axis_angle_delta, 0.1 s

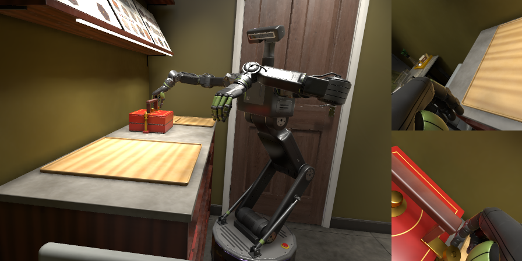R 465 -507 989, 0 0 -100, 90 -43 0, 9, tips 8 31 124, 18 64 125, 7 45 69, -10 41 63, -21 41 56. L 503 294 1048, 20 5 -98, -95 -23 -21, 24, tips 15 -27 124, 21 -66 125, 4 -67 126, -12 -66 122, -27 -69 109. Base. Camera 1006 1049 1196, -46 -86 -22, -89 46 4

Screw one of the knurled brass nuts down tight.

right position: -0.1 -0.1 0.1; rotation: -0.13 0.23 -0.96 0.2; gripper: 0.0; thumb: 1.1 0.9 -0.2; index: -0.2 -0.9 -0.2; middle: 0.0 0.0 -0.1; ring: 0.0 0.0 0.0; little: 0.0 0.0 0.0
left position: 0.0 0.0 0.0; rotation: -0.99 -0.14 0.05 0.1; gripper: 2.5; thumb: 0.0 0.0 0.0; index: 0.0 0.0 0.0; middle: 0.0 0.0 0.0; ring: 0.0 0.0 0.0; little: 0.0 0.0 0.0
base: 0.0 0.0 0.0
